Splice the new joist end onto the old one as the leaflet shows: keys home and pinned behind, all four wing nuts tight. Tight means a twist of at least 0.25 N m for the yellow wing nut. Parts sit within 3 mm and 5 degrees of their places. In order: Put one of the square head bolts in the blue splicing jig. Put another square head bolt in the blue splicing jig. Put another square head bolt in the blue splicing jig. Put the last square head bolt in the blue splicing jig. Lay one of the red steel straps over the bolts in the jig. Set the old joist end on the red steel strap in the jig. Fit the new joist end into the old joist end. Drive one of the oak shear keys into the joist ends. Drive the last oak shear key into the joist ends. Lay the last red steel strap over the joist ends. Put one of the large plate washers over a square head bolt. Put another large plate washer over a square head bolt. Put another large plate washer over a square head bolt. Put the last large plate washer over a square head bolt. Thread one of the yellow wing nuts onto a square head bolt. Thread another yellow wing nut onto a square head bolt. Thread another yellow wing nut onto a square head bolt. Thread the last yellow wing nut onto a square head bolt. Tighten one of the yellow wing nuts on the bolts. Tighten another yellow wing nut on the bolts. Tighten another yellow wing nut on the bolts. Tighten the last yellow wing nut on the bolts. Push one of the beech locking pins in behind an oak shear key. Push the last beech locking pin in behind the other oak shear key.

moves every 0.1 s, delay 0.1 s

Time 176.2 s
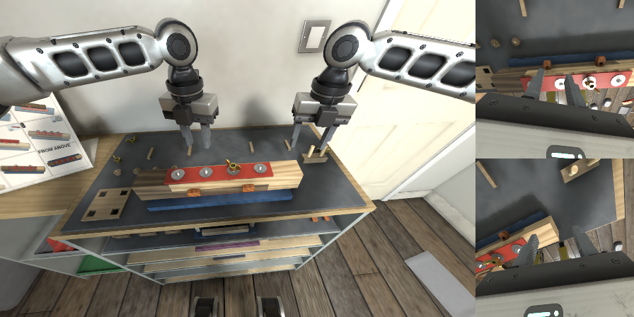C546 R544566327500600500599500488062e602520285 L473566328500600500598500479038e409517296 E500545

hold
hold
L496492502501500500500
L489485506502500500500
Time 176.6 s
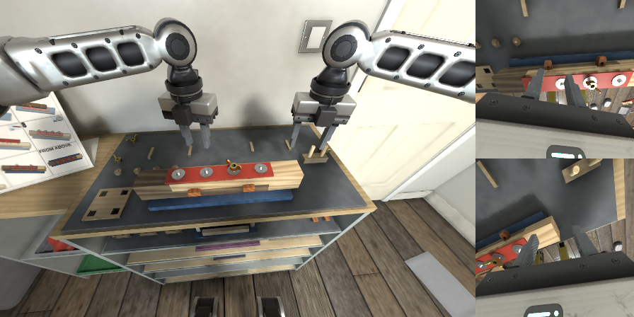C546 R543566327500600500599500487062e602520286 L473566328500600500598500479038e408517296 E500545

L472490515504500499500
L456501523505500499500
L445511528506500498500
L443516529507500498500
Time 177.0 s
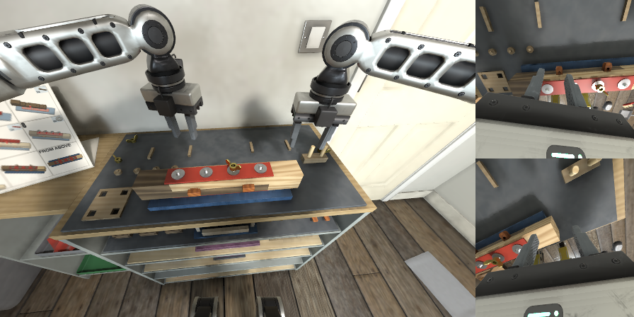C545 R543566327500600500599500487062e602520286 L462562334501600506598500479038e401517292 E500545

L445518529507500499500e474510479
L447517529507500499500e479507481
L447516529508500499500
L446517528508499499500
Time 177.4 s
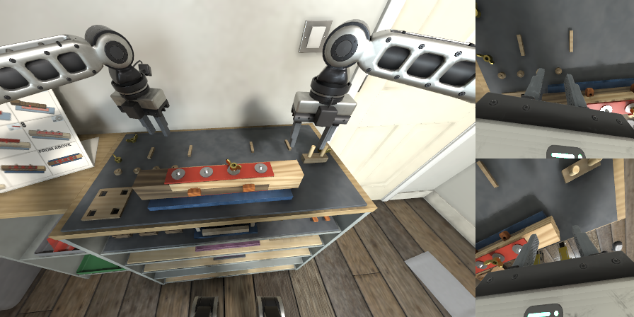C546 R543566327500600500599500487062e602520285 L438569347504599515598499478038e390522283 E500545

L446516530507499499500
L446515532507500499500
L446516530508500499500
L447516526508500499500
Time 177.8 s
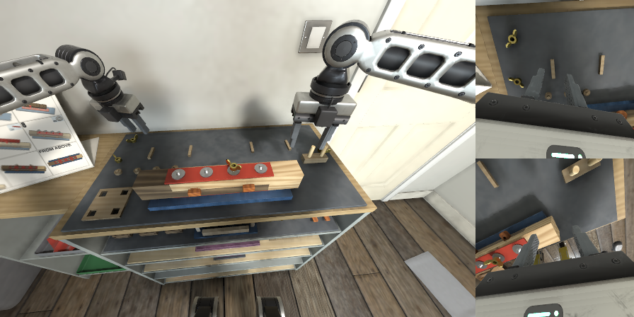C546 R543566327500600500599500487062e602520286 L415576360506596526598500479038e386527279 E500545

L451517525507500499500e502509502
L458519523506500499500e506508507
L474521516504500499500e507509508
L489521507
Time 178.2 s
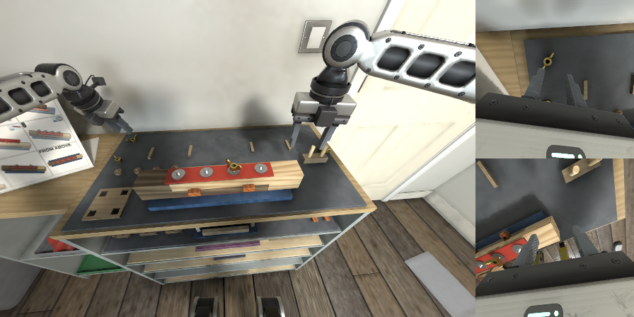C546 R543566327500600500599500487062e602520286 L394584371508593535598500478038e386531279 E500545

L498513503
hold
hold
L501500500
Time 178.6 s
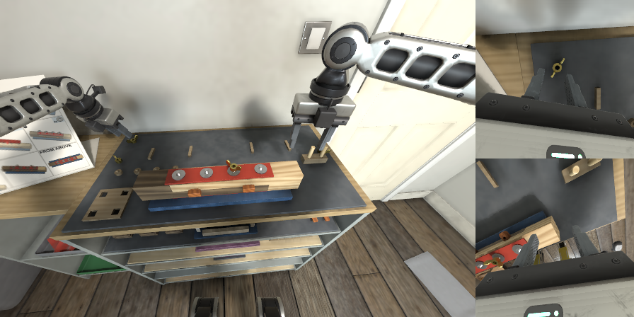C546 R543567327500600500599500487062e602520286 L390590373508593536598500478038e388534281 E500545

hold
hold
L504510503
L506519507501500500500
L505523509
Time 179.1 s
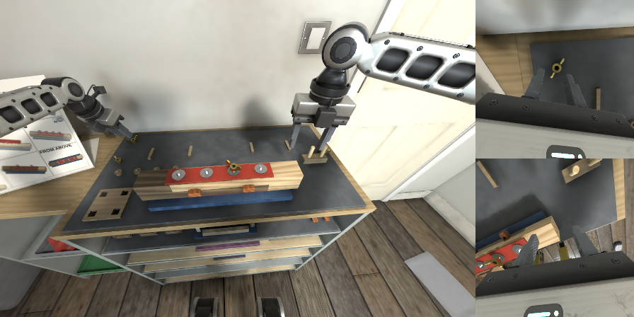C545 R543567327500600500599500487062e602520286 L391592373508593536598500479038e388535281 E500545

L502519509
L502511505
hold
L500500500
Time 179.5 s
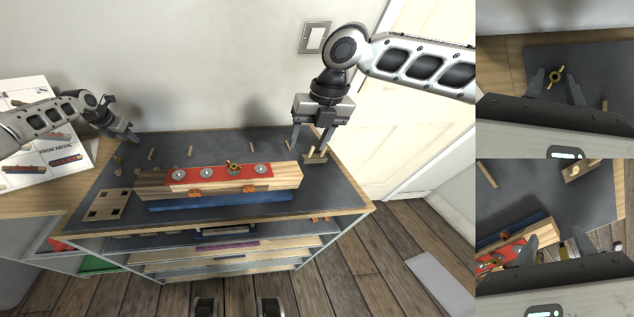C546 R543567327500600500599500487062e602520285 L393600376508593537598500479038e392539284 E500545

hold
L500500500500500500462
L500500500
hold
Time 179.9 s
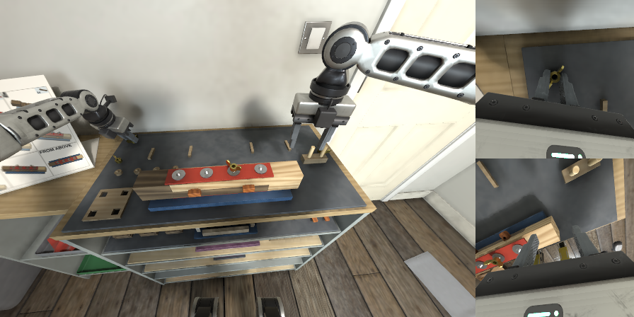C546 R543567327500600500599500487062e602520285 L393600376508592537598500479018e392539285 E500545

hold
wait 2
L500492499
L500485498
L500483499
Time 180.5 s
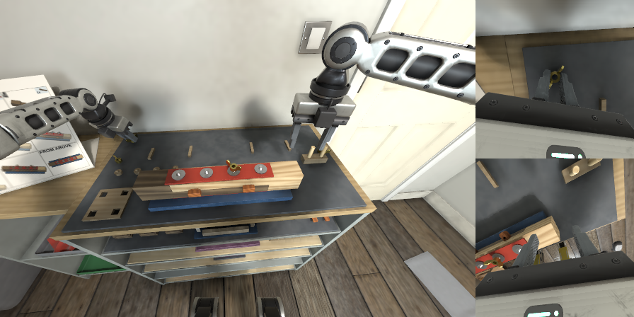C546 R543567327500600500599500487062e602520285 L392598376508592537598500479018e392538284 E500545

L500485500
L500491500
hold
L500500500
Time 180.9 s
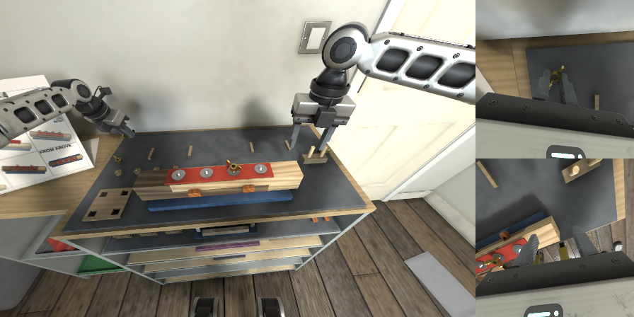C546 R543567327500600500599500487062e602520286 L393593376508592537598500479018e391536284 E500545

hold
L500498500
L503490497499498500500
L508482493498494500500
L521477482497486500500e487482489
L534477470495478499500e485482484
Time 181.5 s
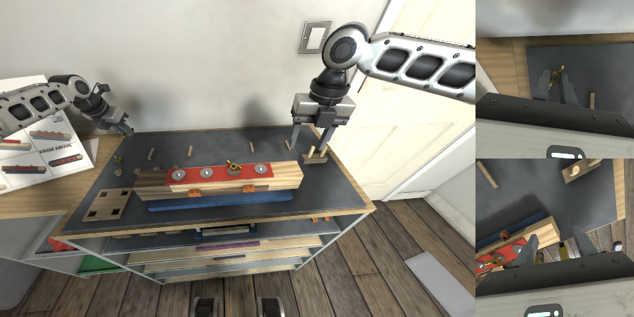C546 R543567327500600500599500487062e602520285 L394589374507593536598500483018e389534282 E500545

L542481462494472498500e488485485
L544486459495470498500
L546489458495469499500
L547489457496468500500
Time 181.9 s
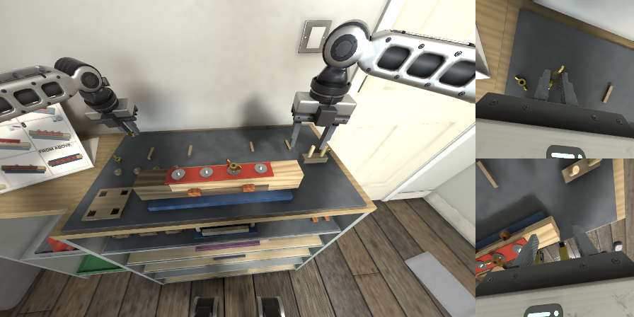C545 R543566327500600500599500487062e602520286 L410580360495595531598498520018e384527277 E500545

L547488458497468501500
L546488459499468502500
L546488460500469502500e518490519
L546488460501469503500e524489523
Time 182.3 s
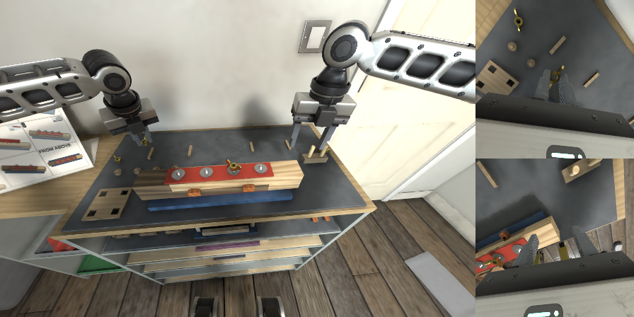C546 R543566327500600500599500487062e602520286 L430575342482596522578500563018e387524280 E500545

L546488459501469503500e530485525
L546489460502470504500e537475525
L543492464503472504500e541465521
L537498469503477504500e541464516
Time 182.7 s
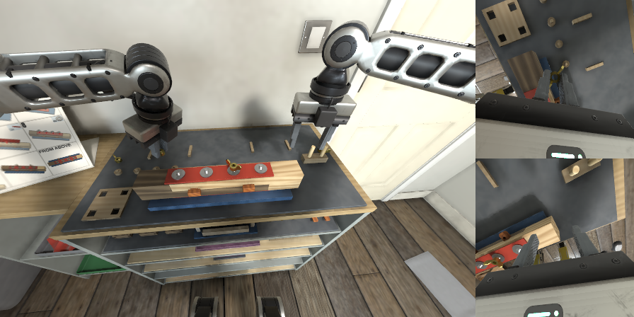C546 R543566327500600500599500487062e602520286 L449570324469594514543501590018e399516290 E500545

L524507480502485502500e529476509
L511513491501493501500e515492505
L503511498e506501503
hold
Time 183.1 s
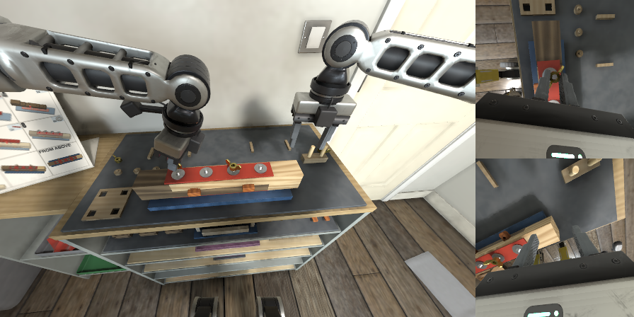C545 R543566327500600500599500487062e602520286 L459572315462592509520498598018e412506294 E500545

L500500500
hold
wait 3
L500502498
L499504496
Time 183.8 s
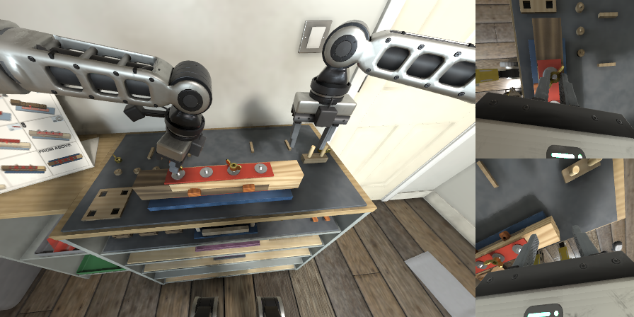C546 R543566327500600500599500487062e602520286 L460573315462592509520499598018e412506295 E500545

L499506496499500500500
L500506498499501500500
L501503500500509500500
L500502500500518500500
